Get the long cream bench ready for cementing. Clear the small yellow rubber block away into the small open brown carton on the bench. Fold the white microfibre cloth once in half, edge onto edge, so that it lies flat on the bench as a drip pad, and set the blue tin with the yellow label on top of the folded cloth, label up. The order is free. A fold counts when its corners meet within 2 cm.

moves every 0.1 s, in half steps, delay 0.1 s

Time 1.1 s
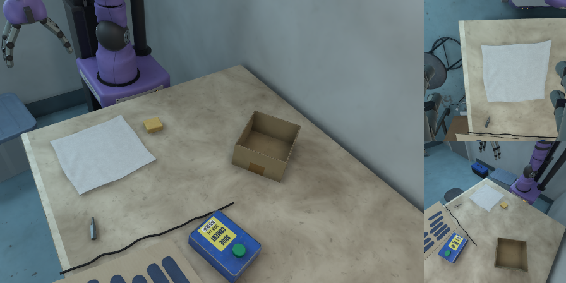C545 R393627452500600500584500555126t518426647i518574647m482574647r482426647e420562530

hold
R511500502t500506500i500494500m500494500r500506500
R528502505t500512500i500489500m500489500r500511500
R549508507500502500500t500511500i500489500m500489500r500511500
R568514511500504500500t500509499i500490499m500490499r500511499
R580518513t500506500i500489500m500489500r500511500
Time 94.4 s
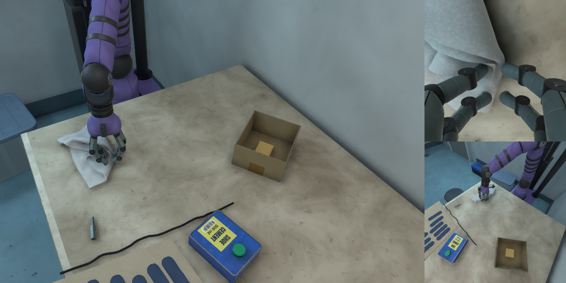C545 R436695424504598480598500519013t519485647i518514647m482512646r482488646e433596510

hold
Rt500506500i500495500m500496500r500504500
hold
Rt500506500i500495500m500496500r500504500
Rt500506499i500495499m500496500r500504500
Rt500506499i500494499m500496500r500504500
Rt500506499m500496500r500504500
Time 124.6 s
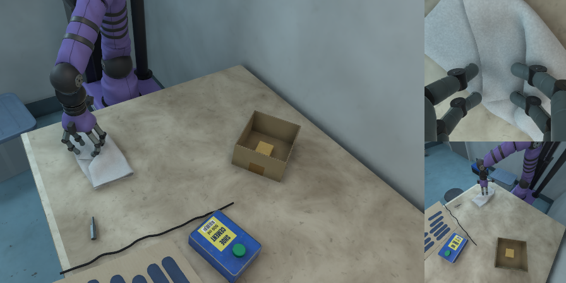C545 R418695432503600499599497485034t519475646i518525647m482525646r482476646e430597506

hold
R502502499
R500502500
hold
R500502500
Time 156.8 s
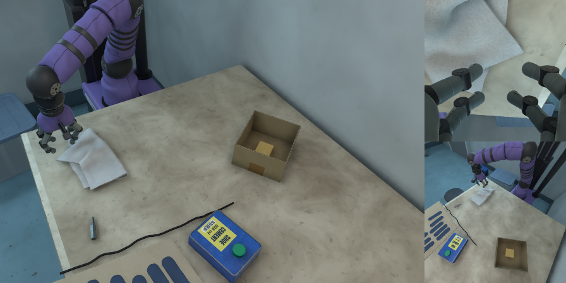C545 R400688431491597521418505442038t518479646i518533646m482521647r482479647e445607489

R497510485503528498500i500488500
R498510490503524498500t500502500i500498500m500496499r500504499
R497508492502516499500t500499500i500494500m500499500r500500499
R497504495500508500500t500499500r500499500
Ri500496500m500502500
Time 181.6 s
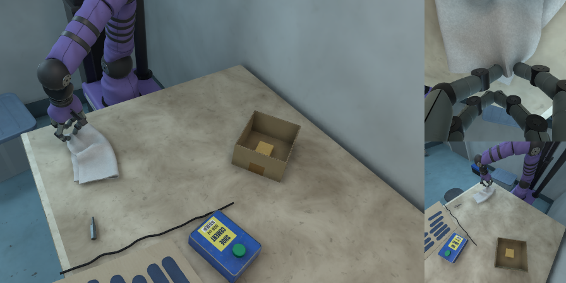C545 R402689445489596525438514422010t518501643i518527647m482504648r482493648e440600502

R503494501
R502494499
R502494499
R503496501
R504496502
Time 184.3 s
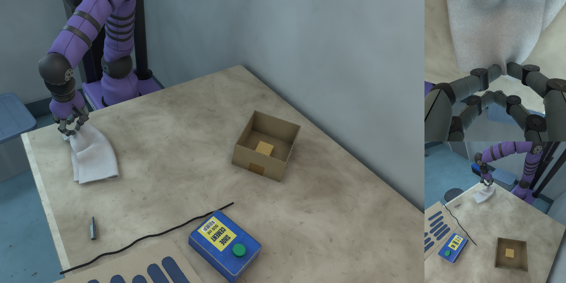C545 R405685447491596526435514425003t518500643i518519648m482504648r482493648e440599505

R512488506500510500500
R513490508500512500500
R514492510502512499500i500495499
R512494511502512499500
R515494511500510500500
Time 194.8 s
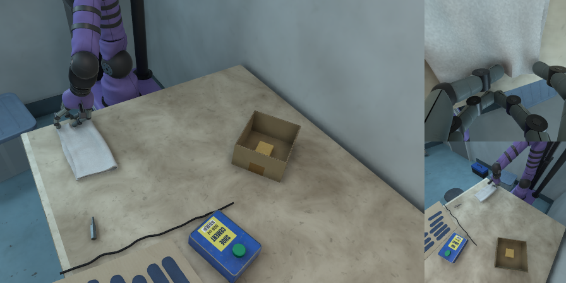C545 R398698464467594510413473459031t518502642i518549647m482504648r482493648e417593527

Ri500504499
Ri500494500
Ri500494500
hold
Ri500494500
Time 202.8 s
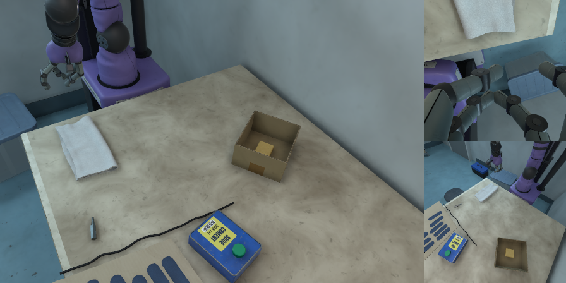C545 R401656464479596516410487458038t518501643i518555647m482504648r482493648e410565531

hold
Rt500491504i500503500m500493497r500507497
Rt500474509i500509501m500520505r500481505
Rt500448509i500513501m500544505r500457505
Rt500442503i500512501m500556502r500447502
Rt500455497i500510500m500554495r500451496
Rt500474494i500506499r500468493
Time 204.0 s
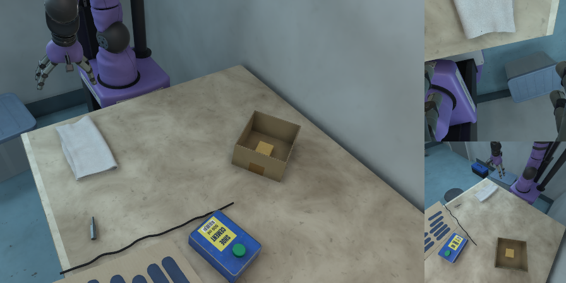C545 R401656464479596516410487458126t518425646i518574647m482574646r482427647e410565531

R529500472494496495500
R547502455492494491500
R558502443489492491500
R566504440488490489500
R567506439486490487500
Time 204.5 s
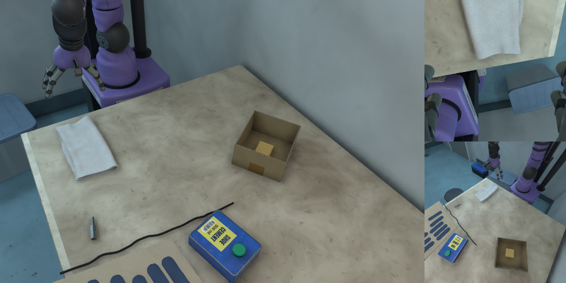C545 R412657452484598508412490453126t518426646i518574647m482574646r482426647e421565525

R566506440486492487500
R566508440486492487500
R566508440486490487500
R568506441486490487500
R568508441486490487500
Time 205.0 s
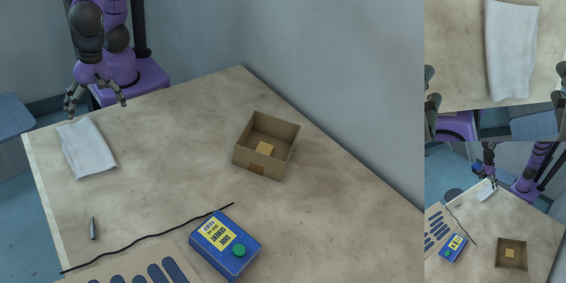C545 R429659437494600496415493447126t518426646i518574647m482574646r482426647e433567517

R567510442486492487500
R567512442486492487500
R565512443486490487500
R565512443488490486500
R567508442487492485500
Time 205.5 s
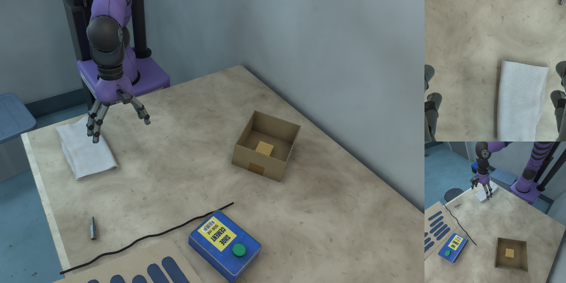C545 R451662418508598483420496440126t518426646i518574647m482574646r482426647e445572506

R568506441487492485500
R571506441488492486500
R572506443488492486500
R570508447487492485500e526524467
R566510444485492486500e522526465
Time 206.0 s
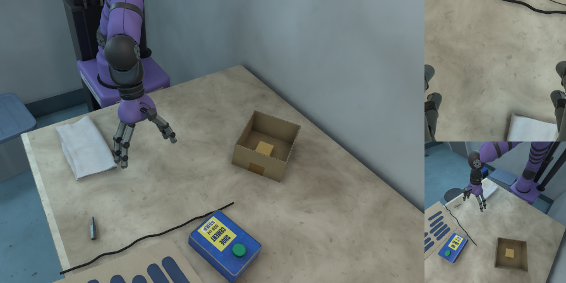C545 R469664403520595475424499435126t518426646i518574647m482574646r482426647e451577498

R567512442485492486500e517526461
R563512444487492485500
R566512447488492486500
R568518443490494490500
R567526439492496491500
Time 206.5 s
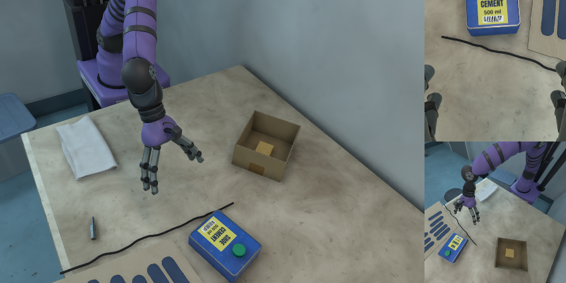C545 R488667387535587466429500429126t518426646i518574647m482574646r482426647e456585487

R566532437492496491500
R562530442493498493500
R549526454494498495500
R533520470495498496500
R514510485498500497500
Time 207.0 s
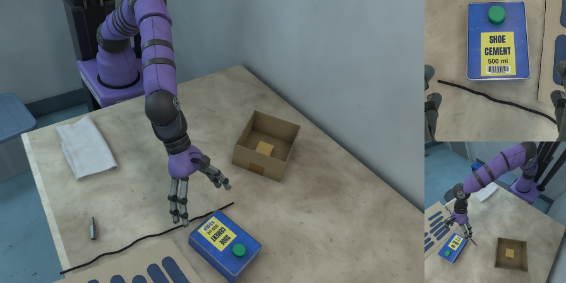C545 R506676371541583462432500427126t518426646i518574647m482574646r482426647e463601472

hold
R500500500
hold
hold
R501506497
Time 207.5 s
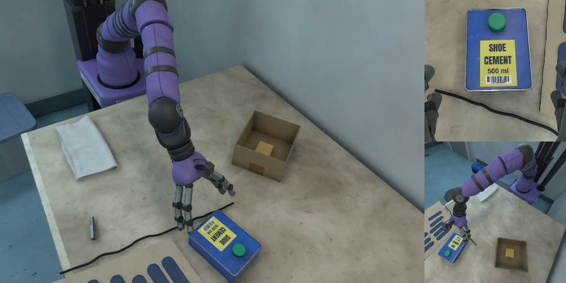C545 R507677369542582462432501427126t518426646i518574647m482574646r482426647e463602472

R504514492
R506524488
R508530487
R509534484
R512534482
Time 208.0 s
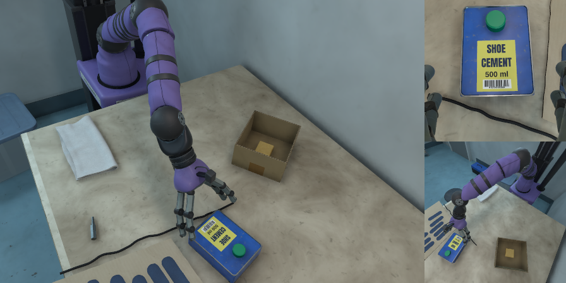C545 R509683367542582462432501427126t518426646i518574647m482574646r482426647e465607468

R514534481
R517536483
R519534485
R519528485
R514522488
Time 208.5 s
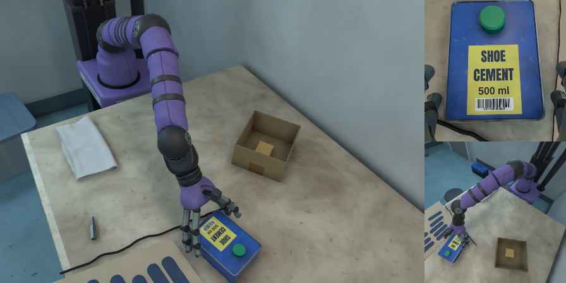C545 R513692362542582462432501427126t518426646i518574647m482574646r482426647e466616464

R510516493
R505508497
hold
hold
hold
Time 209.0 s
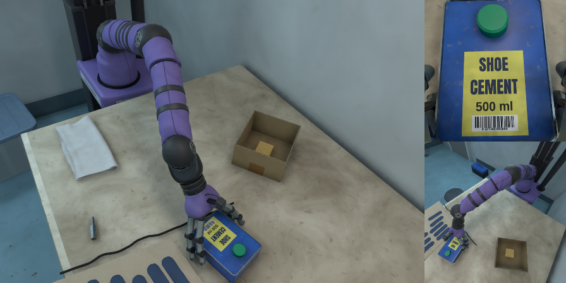C545 R515696360542582462432501427126t518426646i518574647m482574646r482426647e467620461

Rt500506500i500495500m500494500
hold
Ri500495500m500495500
Rt500503500i500496500m500495500
Rt500503500i500496500m500495500
Ri500496500m500495500
Rt500502500i500496500m500495500
Rt500502500i500496500m500495500
Rt500502500i500496500m500495500
Rt500502500i500496500m500501500
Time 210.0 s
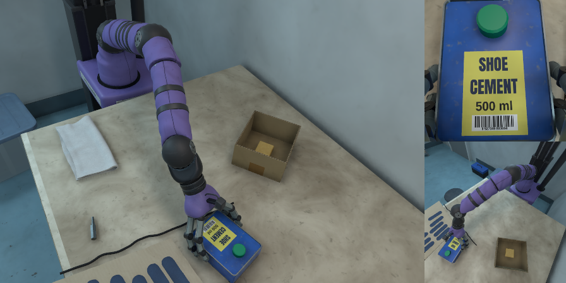C545 R515696360542582461432501427108t518437646i518561647m482561647r482426646e467620462

Ri500496500m500501500
Rt500505502i500490502m500488502r500512504
Rt500521503i500468501m500465500r500535507
Rt500535500i500448494m500447493r500556503
Rt500539499i500443491m500442490r500557501
R500500500t500538498i500442490m500441489r500549501
Rr500544501
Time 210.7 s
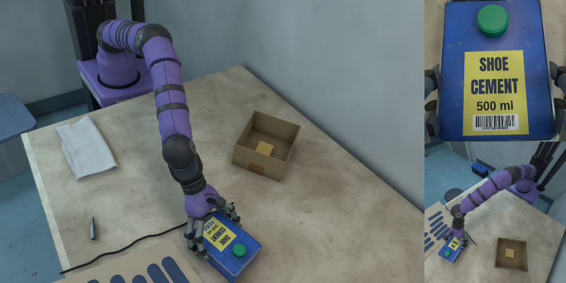C545 R515695360542582461432501427103t518440648i518559647m482559647r482439649e467620462

R500500500m500442490
hold
R500498500
R500494500
R498490501
R498482501
R497474502
R496466505
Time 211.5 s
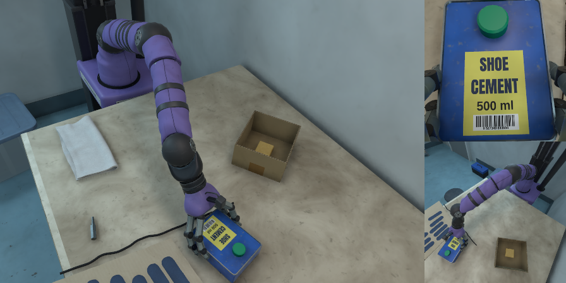C545 R515693361542582462432501427103t518440648i518559647m482559647r482439649e467619462

R489456515
R476448529
R464452539e490434538
R457464544
R453476545499502498500r500543501
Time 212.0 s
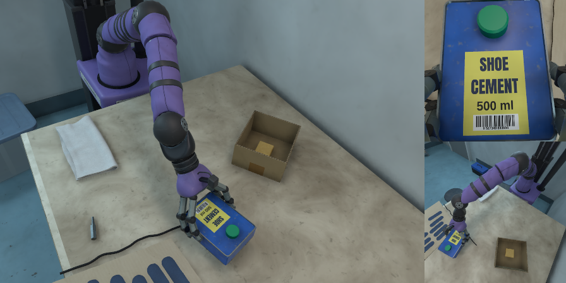C545 R508682369542582461432501427103t518440648i518559647m482559647r482439649e464604470

R450482544499504498500
R448484544500506500500
R447484546501506502500
R444486546500504500500
R441490545500504500500
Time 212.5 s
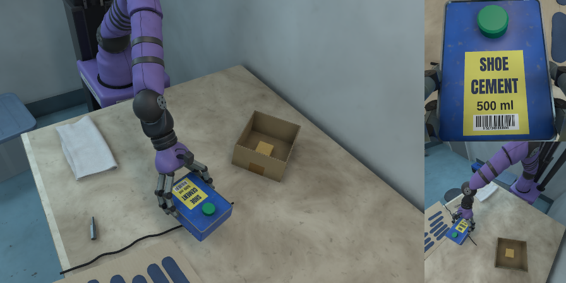C545 R495679380540582459429500430103t518440648i518559647m482559647r482439649e458592478

R439490542500506500500
R441488538t501537498r500542501
R442488535500504500500
R440490537500506500500
R442492543
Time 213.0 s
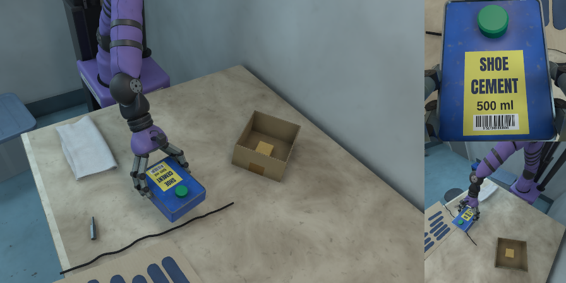C545 R477677392538582457425500434103t518440648i518559647m482559647r482439649e446580488

R442496543502504499500
R444496541502506499500
R444496539500506500500
R444498539500504500500
R447500539500504500500m500441489r499541501
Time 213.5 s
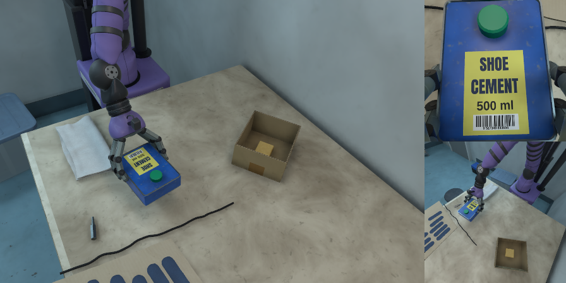C545 R461677403537582456422501437103t518440648i518559647m482559647r482439649e437574496

R445500540500506500500
R445500540500506500500
R444500541500504500500
R443502544500504500500
R443502544500506500500i500441490r499540502
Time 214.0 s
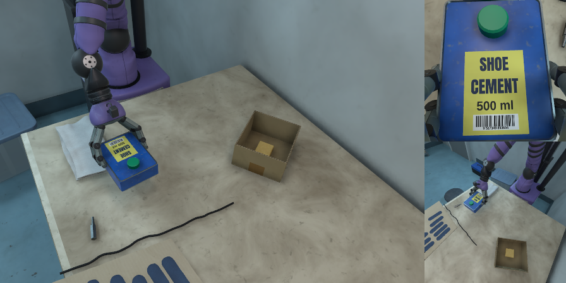C545 R445678414534582454419501441103t518440648i518559647m482559647r482439649e429570504

R446500542500506500500
R446500542500504500500
R442502543500504500500
R442502543500506500500
R443502544499506498500
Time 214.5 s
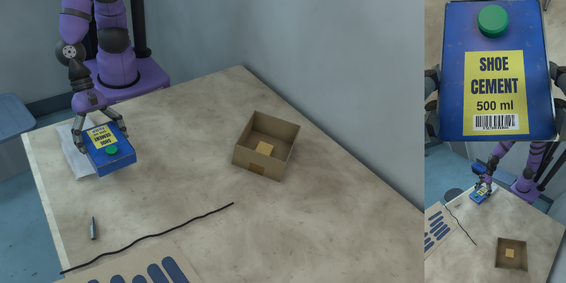C545 R430679426532582452416500445103t518440648i518559647m482559647r482439649e423567512

R444504546499504498500
R444506546500504500500
R447512546500504500500
R449516545
R454516539
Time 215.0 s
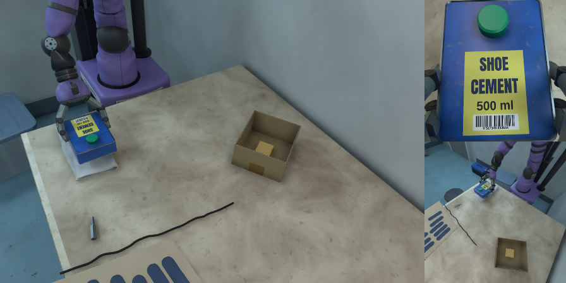C545 R416682437530582451415501448103t518440648i518559647m482559647r482439649e420566517

R464512529
R476508519
hold
Ri500440490m500440489r499539502
hold
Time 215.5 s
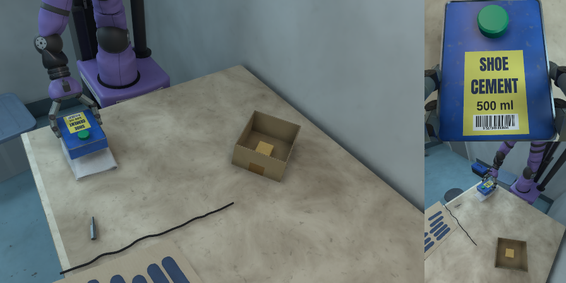C545 R409684443530582451415501448103t518440648i518559647m482559647r482439649e418566515

hold
R500498500
R502502499
R503506498
R505506497
R505506497
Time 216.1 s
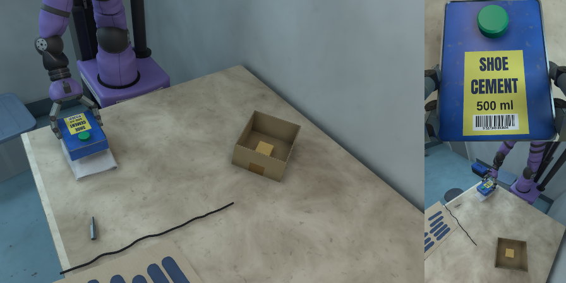C545 R410686442530582451414501448103t518440648i518559647m482559647r482439649e418567513

R503506498
R500506500
R498506501
R500508500i500441490r499538502
R501508502
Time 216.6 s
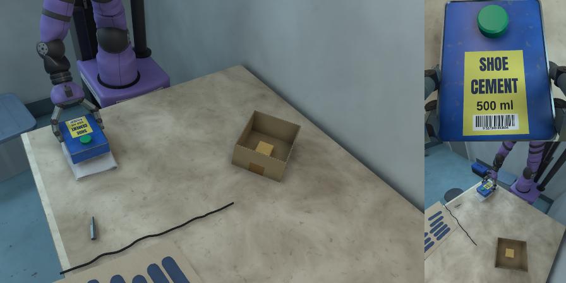C545 R410688442530582451414501448103t518440648i518559647m482559647r482439649e418568509

R501508502
R500506500i500440489
R500506500
R501506502
R501504502
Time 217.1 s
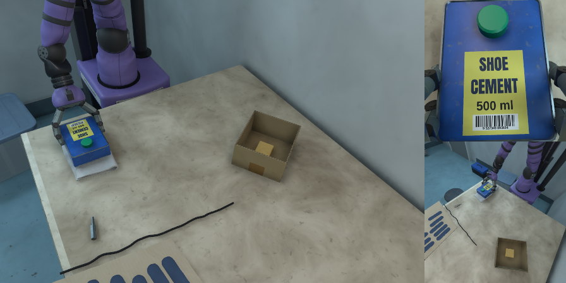C545 R411691442530582451415501448103t518440647i518559647m482559647r482439649e418569506

R498502501
R498504501
R500504500
R501502502
R499504503r499537502
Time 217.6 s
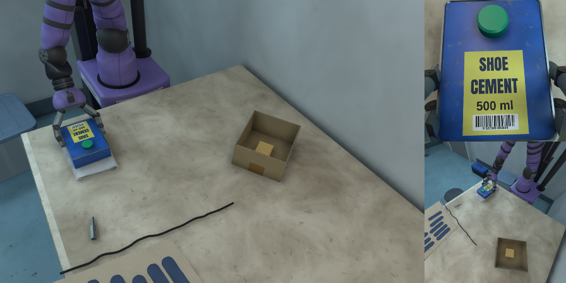C545 R411693442530582451414501448103t518440647i518559647m482559647r482439649e418569504

R501506502
R500496500
hold
hold
hold
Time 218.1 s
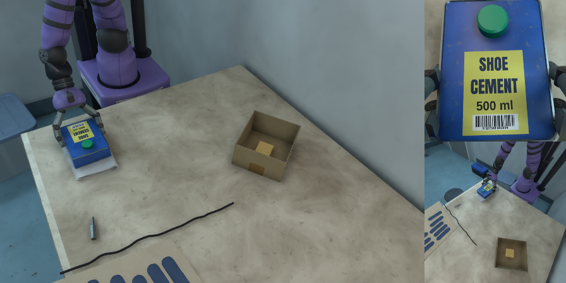C545 R411693442530582451414501448103t518440647i518559647m482559647r482439649e418569504

hold
hold
R501502502t500527501i500456497m500456497r500526503
Rt500508501i500487501m500487501r500507502
Rt500499500i500501500m500501500r500499500
Rt500499500i500501500m500501500
